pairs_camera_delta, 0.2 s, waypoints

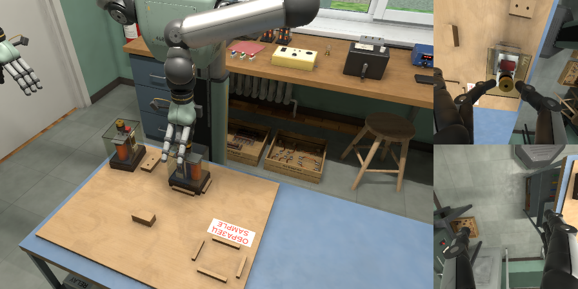R -668 -203 1003, 0 77 64, 92 25 -30, 126, tips 0 -75 145, 23 74 147, 0 74 147, -23 74 147. L -91 -9 898, 1 77 64, 30 -61 73, 33, tips 0 26 145, 23 -103 129, 0 -24 146, -23 -103 129. Base. Camera 755, 0 -77 -64

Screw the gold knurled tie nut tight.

R: position x=+0 y=+0 z=+0 rotation rx=+0.0 ry=+0.0 rz=+0.0 | L: position x=+0 y=+0 z=+1 rotation rx=+0.0 ry=-0.7 rz=+0.0 grip=-6 thumb thumb_x=+0 thumb_y=-4 thumb_z=+0 index index_x=+0 index_y=+0 index_z=+0 middle middle_x=+0 middle_y=+4 middle_z=+0 ring ring_x=+0 ring_y=+0 ring_z=+0 | base forward=+0 left=+0 turn_left=+0.0
